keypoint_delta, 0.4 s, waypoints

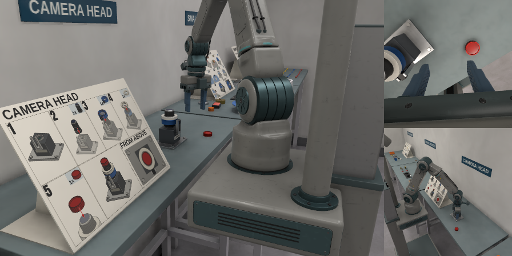R 15 287 1180, -1 100 0, 81 1 59, 60. Base. Camera 409, 0 30 95, 100 -1 0

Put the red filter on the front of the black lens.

R550573532508500493495499510
